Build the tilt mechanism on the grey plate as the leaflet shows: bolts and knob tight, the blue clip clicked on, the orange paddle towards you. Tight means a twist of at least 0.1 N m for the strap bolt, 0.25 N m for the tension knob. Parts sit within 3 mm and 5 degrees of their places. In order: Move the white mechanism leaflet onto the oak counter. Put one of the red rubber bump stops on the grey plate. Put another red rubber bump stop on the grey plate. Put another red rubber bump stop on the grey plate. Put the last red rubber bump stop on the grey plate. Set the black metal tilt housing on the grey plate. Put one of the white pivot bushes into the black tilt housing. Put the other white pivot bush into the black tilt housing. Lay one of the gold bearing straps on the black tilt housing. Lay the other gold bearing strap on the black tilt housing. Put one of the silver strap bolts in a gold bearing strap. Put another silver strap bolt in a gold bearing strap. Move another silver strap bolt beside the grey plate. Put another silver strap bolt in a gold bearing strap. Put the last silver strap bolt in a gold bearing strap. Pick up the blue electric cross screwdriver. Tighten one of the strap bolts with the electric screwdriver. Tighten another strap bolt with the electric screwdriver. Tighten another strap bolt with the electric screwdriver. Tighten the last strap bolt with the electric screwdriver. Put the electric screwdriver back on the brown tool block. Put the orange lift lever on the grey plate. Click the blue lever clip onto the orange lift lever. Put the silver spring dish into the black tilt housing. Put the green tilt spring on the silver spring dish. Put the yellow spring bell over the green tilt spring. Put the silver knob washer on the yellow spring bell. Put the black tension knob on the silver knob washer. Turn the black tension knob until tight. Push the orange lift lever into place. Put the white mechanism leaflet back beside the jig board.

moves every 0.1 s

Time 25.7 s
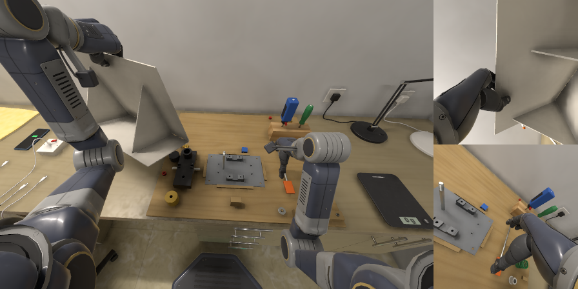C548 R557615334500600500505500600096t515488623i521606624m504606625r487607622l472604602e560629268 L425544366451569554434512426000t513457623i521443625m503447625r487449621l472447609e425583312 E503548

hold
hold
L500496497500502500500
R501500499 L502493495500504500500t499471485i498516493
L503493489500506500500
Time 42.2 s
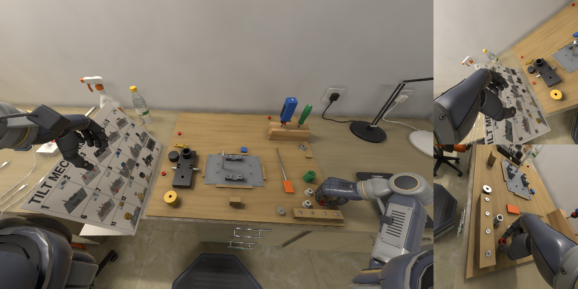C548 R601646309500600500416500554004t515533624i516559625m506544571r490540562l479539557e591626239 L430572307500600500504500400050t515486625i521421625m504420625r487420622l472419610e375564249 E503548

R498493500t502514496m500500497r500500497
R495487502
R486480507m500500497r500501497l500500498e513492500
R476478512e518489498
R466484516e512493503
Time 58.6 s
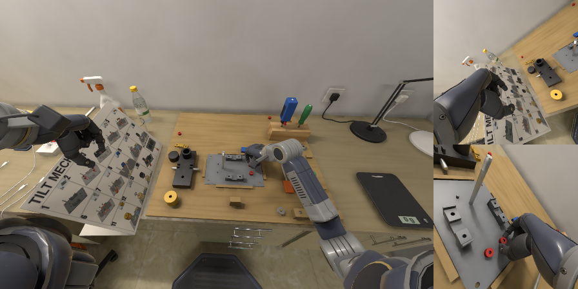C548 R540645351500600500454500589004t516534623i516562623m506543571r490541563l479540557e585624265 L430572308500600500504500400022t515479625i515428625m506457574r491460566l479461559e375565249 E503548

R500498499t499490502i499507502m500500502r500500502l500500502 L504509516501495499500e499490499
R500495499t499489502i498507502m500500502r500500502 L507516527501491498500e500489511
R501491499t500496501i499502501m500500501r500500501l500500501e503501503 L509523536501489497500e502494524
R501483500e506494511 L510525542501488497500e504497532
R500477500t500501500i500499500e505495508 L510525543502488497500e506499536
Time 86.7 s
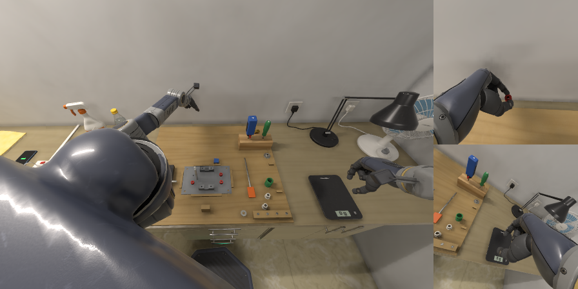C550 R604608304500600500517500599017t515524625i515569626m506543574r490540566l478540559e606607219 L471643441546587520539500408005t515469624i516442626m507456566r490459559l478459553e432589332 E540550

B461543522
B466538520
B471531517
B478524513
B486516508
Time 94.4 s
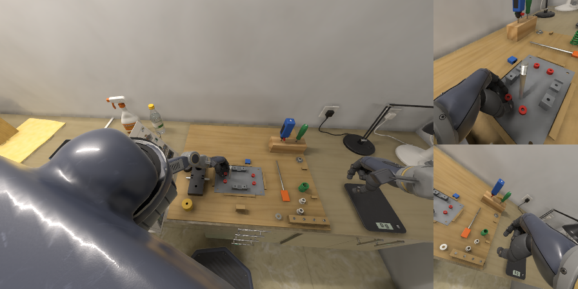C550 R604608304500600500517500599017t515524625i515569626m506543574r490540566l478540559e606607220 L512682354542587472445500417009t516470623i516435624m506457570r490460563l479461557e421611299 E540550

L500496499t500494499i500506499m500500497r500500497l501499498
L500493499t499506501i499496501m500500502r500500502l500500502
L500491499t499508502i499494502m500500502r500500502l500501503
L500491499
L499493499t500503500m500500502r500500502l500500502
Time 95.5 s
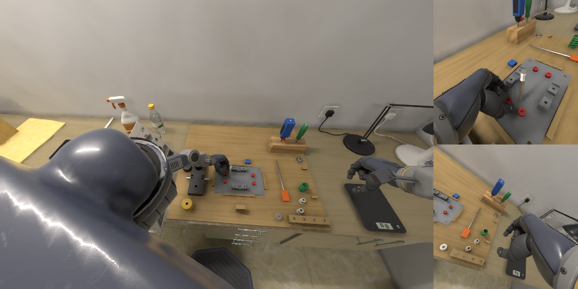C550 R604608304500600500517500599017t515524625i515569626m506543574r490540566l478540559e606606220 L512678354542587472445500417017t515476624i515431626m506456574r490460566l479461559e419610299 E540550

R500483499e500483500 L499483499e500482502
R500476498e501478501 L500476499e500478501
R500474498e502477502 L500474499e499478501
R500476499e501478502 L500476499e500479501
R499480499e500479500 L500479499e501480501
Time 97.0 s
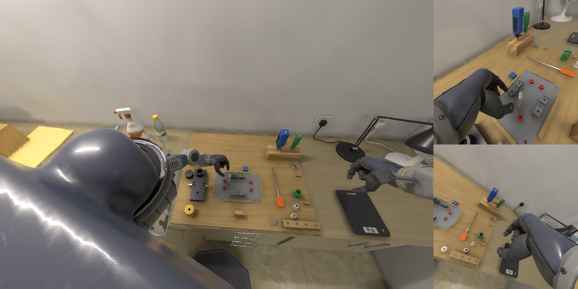C550 R604608304500600500517500599017t515524625i515569626m506543574r490540566l478540559e606607219 L512678354541587472443500418017t515476624i515431626m506456574r490460566l479461559e419609300 E540550

L488503498504511504500
L484504497505514505500
L482505497505516506500
L481505497506516506500
L482504496506516505500
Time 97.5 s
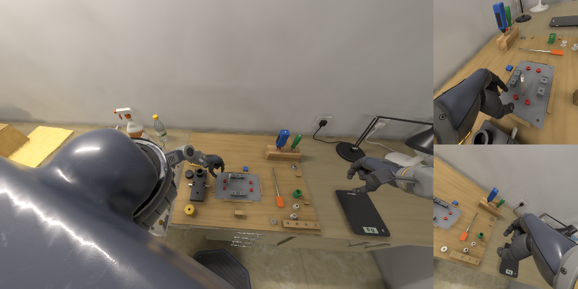C550 R604608304500600500517500599017t515524625i515569626m506543574r490540566l478540559e606607219 L503681353525593472424501435017t515476624i515431626m506456574r490460566l479461559e417607301 E540550

L481504496507516505500
L481505496507517505500
L481505497507517504500e498495503
L481505497507517504500e497495502
L482505496508516503500e497497500
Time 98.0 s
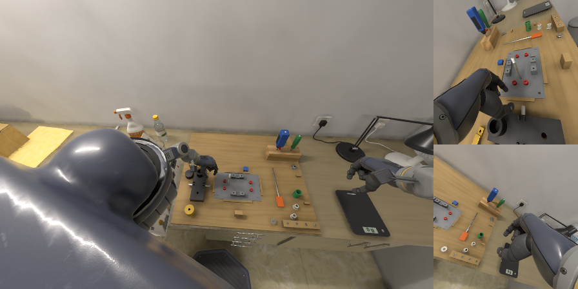C550 R604608304500600500517500599017t515524625i515569626m506543574r490540566l478540559e606607219 L492684352509597479407501462017t515476624i515431626m506456574r490460566l479461559e416605301 E540550

L481505496508516502500
L480505495508516502500
L481505495508517502500
L481506495508517502500
L482507496507515501500
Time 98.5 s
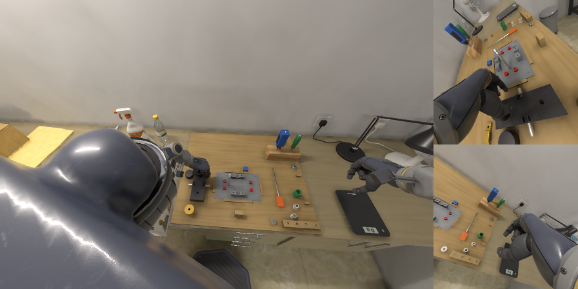C550 R604608304500600500517500599017t515524625i515569626m506543574r490540566l478540559e606607220 L481687351501600493400501492017t515476624i515431626m506456574r490460566l479461559e414604299 E540550

L484509497506513501500
L490509498505509501500
L495508498503504500500
L498505498
L499501498500501500500
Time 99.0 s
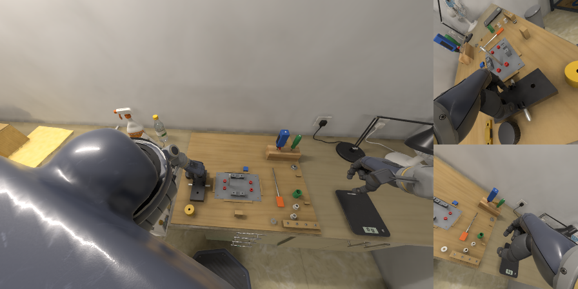C550 R604608304500600500517500599017t515524625i515569626m506543574r490540566l478540559e606607219 L476692350500600500400500506017t515476624i515431626m506456574r490460566l479461559e415606297 E540550

L500499499
hold
hold
Lt500504501i500495501m500500504r500500501
Lt500514502i500486501m499497520r499501513l501502505
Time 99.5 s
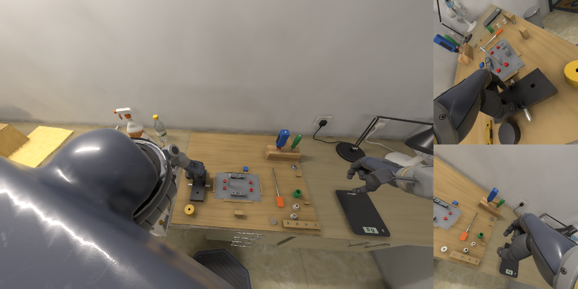C550 R604608304500600500517500599017t515524625i515569626m506543574r490540566l478540559e606607219 L476692350500600500400500507020t515478625i515428626m506456577r490460567l479461560e415606297 E540550

Lt500525501i502474501m497476542r498489539l501499526
Lt501528499i503475499m496453544r496456553l497476546
Lt501520498i505482498m499443528r498440540l491442538
Lt500513497i504489497r499451515l491441517
Lr499453507l497464499
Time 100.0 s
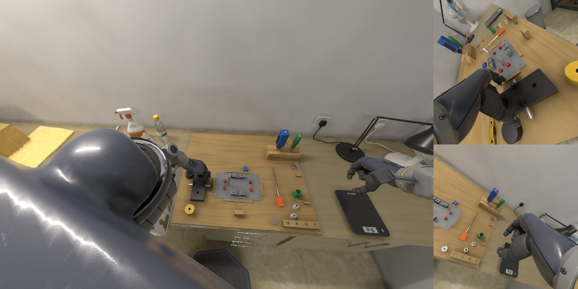C550 R604608305500600500517500599017t515524625i515569626m506543574r490540566l478540559e606607221 L476689352501600503400501506096t515510624i520398625m504398626r488426621l471406607e414605298 E540550

Lm500494499r500456502l501486495
L503506500498500501500r500481497l501493496
Lt500501500r500496499
Lm500499500r500502500
Lr500502501
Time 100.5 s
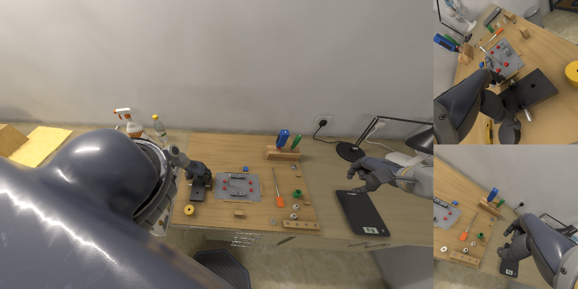C550 R604608304500600500517500599017t515524625i515569626m506543574r490540566l478540559e606607219 L476692350500600500400500506096t515513623i521396625m504394625r488392621l472399604e415606297 E540550

hold
L500501500t500495501i500505500m500505500r500506501l500502501
L502508500499500500500
L503514499498500500500t500495501i500503500m500505500e508504508
L503517498t500496501m500504500r500504500
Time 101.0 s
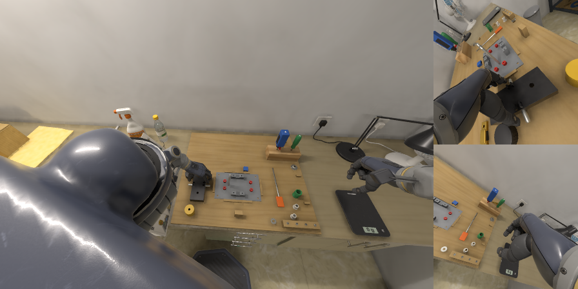C550 R604608304500600500517500599017t515524625i515569626m506543574r490540566l478540559e606607219 L477696350500600498400500507090t515507624i520405627m504399625r488398622l473402606e417607299 E540550

L502517498499500501500
L501514498t500498500
L500510498t500497500i501493498
L500506498t500492501i502496499m500502500
Lt500486501i501500500m500504500
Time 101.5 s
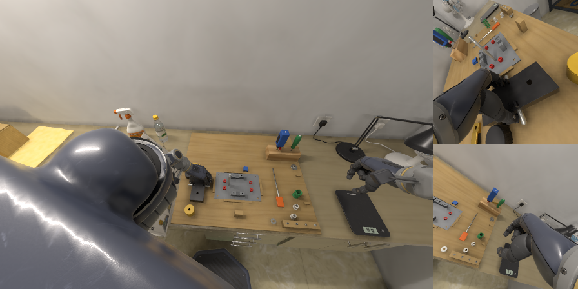C550 R604608304500600500517500599017t515524625i515569626m506543574r490540566l478540559e606607219 L478702350499600497400499506082t515500625i520403627m504402625r488401622l473403606e420610300 E540550

Lt500503499i501495498m500500501
Li502497498m500499500
Lt500509499i502495498m500498500
Lt500496500i501496498m500504500r500504500l500505502
Lt500494500i501496498m500505500
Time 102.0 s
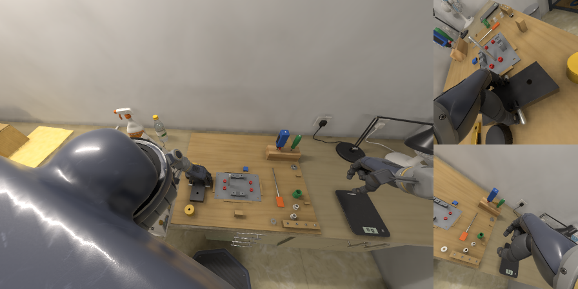C550 R604608304500600500517500599017t515524625i515569626m506543574r490540566l478540559e606607219 L478702350499600497400499506082t515502625i520404627m504404626r488403622l473406607e420610300 E540550

Lt500495500i501496498r500504500l500505502
Lt500496500i501496498m500505500r500504500l499506501
Lt500495500m500505500r500504500l499504500
Li501495498m500505500r500504500l499501500
Lt499500500i501491498m500505500r500504500l499497499
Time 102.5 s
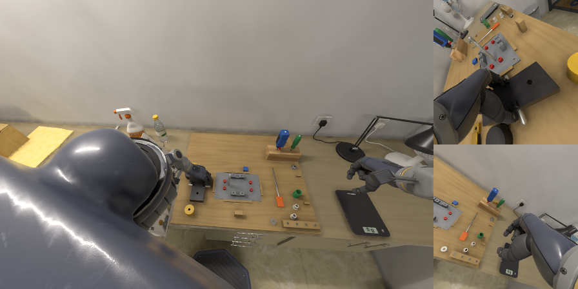C550 R604608304500600500517500599017t515524625i515569626m506543574r490540566l478540559e606607219 L478702350499600498400499507075t515498624i520405627m504412625r488409622l473413610e420610300 E540550

Lm500505500r500504500
L499498498m500505500r500504500
L499495499t501489501i501501501m500502500r500498500l499496499
L500492499500501500500t502473499i500512503m500505499
L502486499500502500500t503460494i500521503m500509498
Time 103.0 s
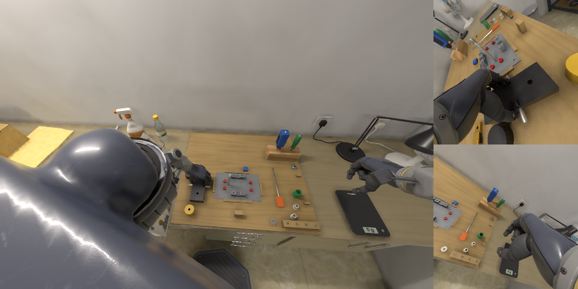C550 R604608304500600500517500599017t515524625i515569626m506543574r490540566l478540559e606607219 L477700350499600497400499507070t516492625i520405627m504410626r488409622l472409609e420609300 E540550

L506480498500504500500t502461493m500514497
L510475499500508500500m500518497r500507500l500502501
L514471498500513500500r500505500e497486519
L518469498500517500500t502463492m501518497r500505500e500485523
L519469498500518499500t501462492i500510501l501500500e504485525
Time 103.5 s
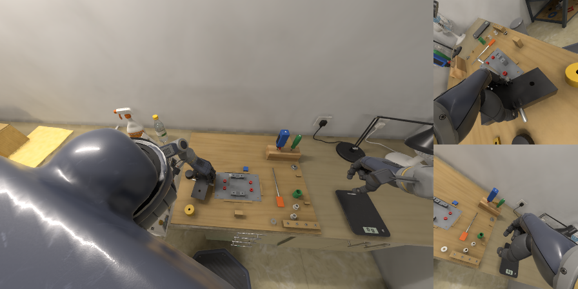C550 R604608304500600500517500599017t515524625i515569626m506543574r490540566l478540559e606607219 L484687350498600498404499529067t516493625i520409628m503412626r488411622l472410609e418603306 E540550

L520470498500518499500e506486525
L519471497500518500500e508486526
L519471497500518500500m501516497r500503500l499501501e511486527
L520470497500518500500
L521471497500518500500
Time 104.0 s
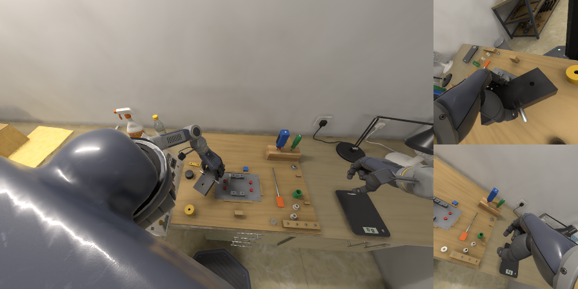C550 R604608304500600500517500599017t515524625i515569626m506543574r490540566l478540559e606607219 L495672349498600499420499560067t516493625i520409628m503412626r488411622l472410609e422596320 E540550

L522473497500518500500l500499500
L524475497500518500500
L525476497500517500500
L525476497500517500500t500462492l500502501e528486526
L525476497500518500500e530485525
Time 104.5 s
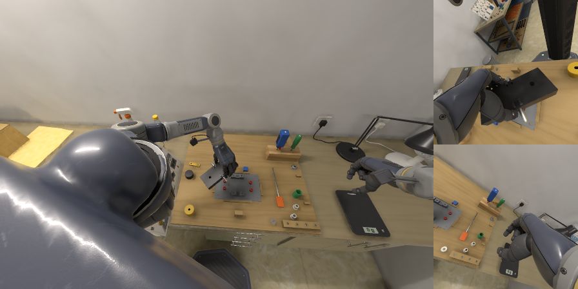C550 R604608304500600500517500599017t515524625i515569626m506543574r490540566l478540559e606607219 L508660348498600499445499583067t516493625i520409628m503412626r488411622l472409609e433590332 E540550

L526476497500518500500e533487523
L526477497500518500500e534488520
L525477496500518500500e536487519
L525476496500518500500e536487516
L525476496500518500500e538486514
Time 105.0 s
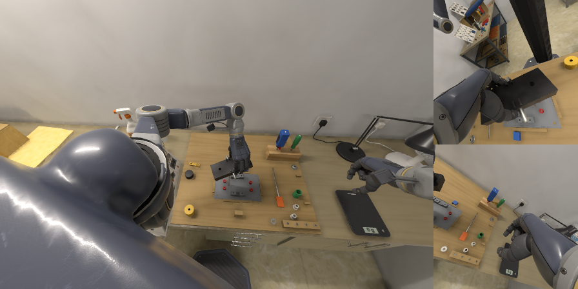C550 R604608304500600500517500599017t515524625i515569626m506543574r490540566l478540559e606607219 L522648347498600500476499597067t516493625i520409628m503412626r488411622l472410609e451583343 E540550

L525476497500518500500e540486512
L525477497500517500500e539486509
L523478497500516500500e537488506
L517483497500513501500e530489503
L511488497501508501500
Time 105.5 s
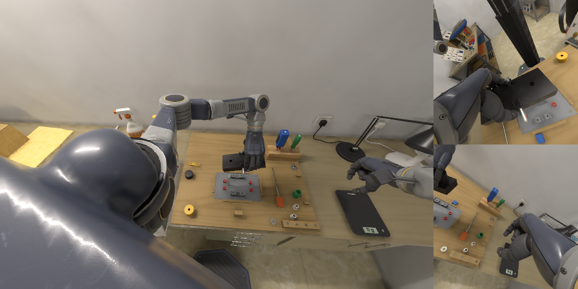C550 R604608304500600500517500599017t515524625i515569626m506543574r490540566l478540559e605607219 L533638346497600500505500600067t516493625i520409628m503412626r488411622l472410609e469576347 E540550

L504493499501503500500
L500497499
L499498499500500500500
Lt499462493i499509501l501500500
R500501499 L499498499
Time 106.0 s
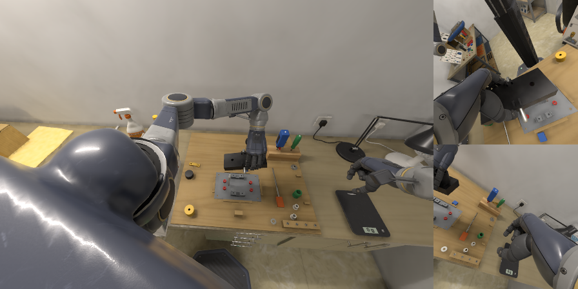C550 R604608304500600500517500599017t515524625i515569626m506543574r490540566l478540559e606607219 L535638346498600501507499600067t515493625i520409628m503412626r488411622l473409609e471575347 E540550

R500505499e500506501 L499503498e502505500
R499513498e500514501 L499512498r501504500l500502501e502513500
R499521498e500520500 L499519498e503519500
R500525499e498523499 L500523499e504522500
R500522499e499522500 L500521499e503521500
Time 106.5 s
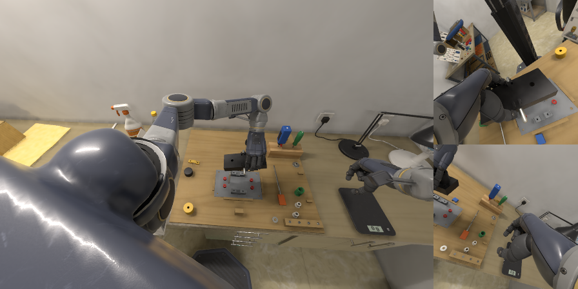C550 R604610304500600500517500599017t515524625i515569626m506543574r490540566l478540559e605607218 L535640346498600501506499600067t515493625i520409628m503412626r488411622l473410609e471575347 E540550

R499520498e500521501 L499519499e503520500
R499519498e501520501 L499517499m502516498l499501500e502520500
R499520498e501520501 L499517498e502520500
R499516499e502518503 L499513498e502518501
R499508499e503510503 L500506499m501517497l499499500e502512500
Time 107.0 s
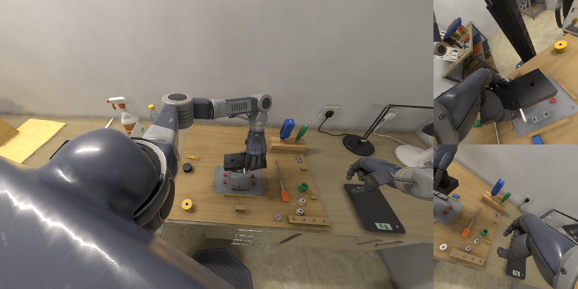C550 R604608304500600500517500599017t515524625i515569626m506543574r490540566l478540559e605606219 L534638346498600501506499600067t515493625i520409628m504412626r488411622l472410608e471574347 E540550

Re502502502 Le503504500
hold
Lt501462493i499508501r500504500l501502501
L499498498
Ll501503501
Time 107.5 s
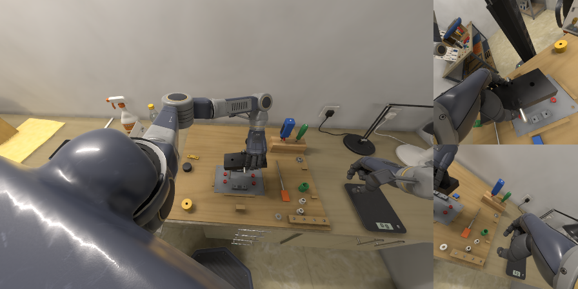C550 R604608304500600500517500599017t515524625i515569626m506543574r490540566l478540559e606607219 L535638346498600501506499600067t515493625i520409628m504412626r488411622l472409609e471575347 E540550

L498502499
L496506499499500499500
L496509499499500498500
L497508499
L498505499
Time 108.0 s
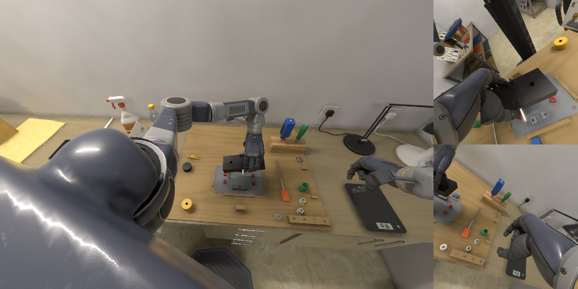C550 R604608304500600500517500599017t515524625i515569626m506543574r490540566l478540559e606607219 L533642346500600500507500600067t515493625i520409628m504412626r488411622l472410609e470578346 E540550

hold
hold
hold
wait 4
L499501498500499501500
L499506498501499503500
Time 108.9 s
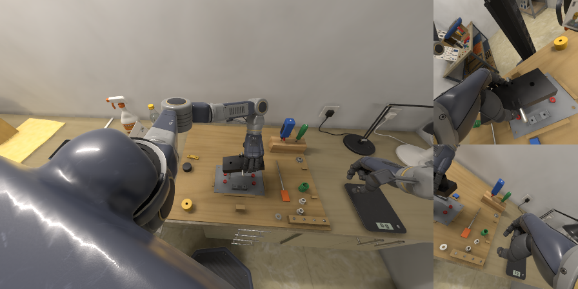C550 R604608304500600500517500599017t515524625i515569626m506543574r490540566l478540559e606607219 L533644346499600500506500600067t515493625i520409628m504412626r488411622l472410609e470578346 E540550

L499510498501498504500
L499511498501498505500e510502499
L499510498t501462492i500507500l499501500e508501499
L499508498501499502500e506502499
L499506497e504503499
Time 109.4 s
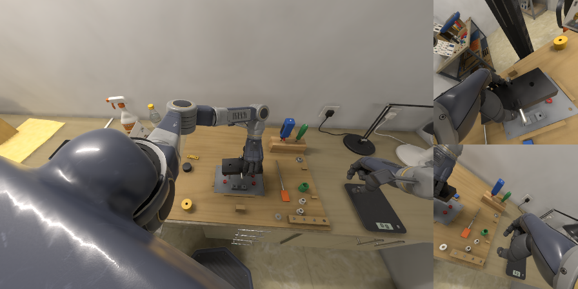C550 R604608304500600500517500599017t515524625i515569626m506543574r490540566l478540559e605607219 L533650346492600502503499600067t514494625i519410628m504412626r488411622l472411609e473580346 E540550

L498505498e504504499
L498504498t503461492m501515497r500503500e503503499
L497503499e502503499
L497502499e501502499
Le502501500
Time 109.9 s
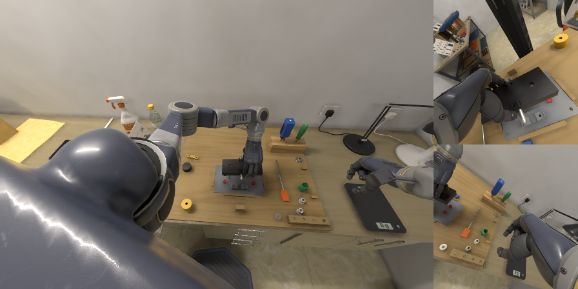C550 R604608304500600500517500599017t515524625i515569626m506543574r490540566l478540559e605607219 L533652346492600502503499600067t514494624i519410628m505413626r488411622l472411609e473581345 E540550

Lt504460493i500506501l499499500
hold
L497500499
L497506498t506461493r500505500l499501500
L497514498
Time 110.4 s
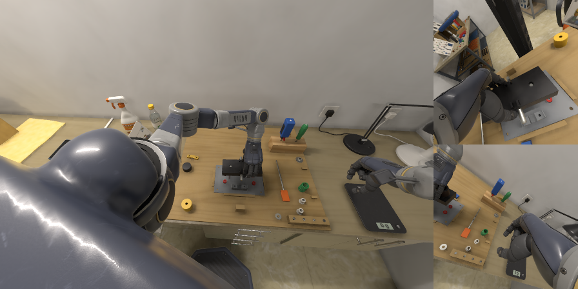C550 R604608304500600500517500599017t515524625i515569626m506543574r490540566l478540559e605607219 L533654346492600502504498600067t513493625i519409628m505412626r488410622l471410609e474582345 E540550

L497521498
L497524498m500517498r500505500l500499500
L496524498e508511495
L496524499e509510495
L497523498t507462493i501506501m499517497l501501500e511511495
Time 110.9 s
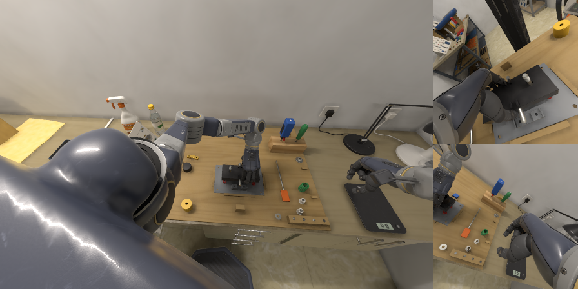C550 R604608304500600500517500599017t515524625i515569626m506543574r490540566l478540559e605607219 L533668346492600502504499600067t513493625i519409628m505411626r488410622l471409609e478588342 E540550

L497522498e510511494
L497518498e508509495
L496513498e506507496
L496509498e505506497
L497507498e505505497
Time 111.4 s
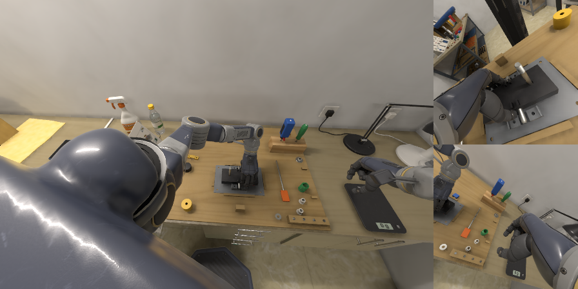C550 R604608304500600500517500599017t515524625i515569626m506543574r490540566l478540559e605607219 L533676346492600501504499600067t514493625i519409628m504412626r487411622l472410609e481592340 E540550

L496506498e503504498
Le502504499
hold
hold
L498502498t505470496i501504501m500512499r500503500
